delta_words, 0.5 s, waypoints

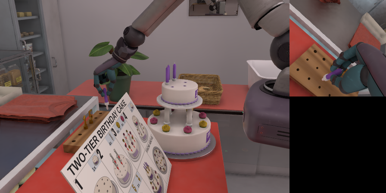R -155 318 914, -1 100 0, -100 -1 6, 2, tips 15 37 123, 24 55 125, 6 53 125, -10 40 58, -21 39 53. Base. Camera 539, -1 35 94, 100 2 0

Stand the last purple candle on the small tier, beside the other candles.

R right 104 up 90 near 8 tipnear 1 ccw 5 close 2t501512495i498492497m499495497r500501498l500501498
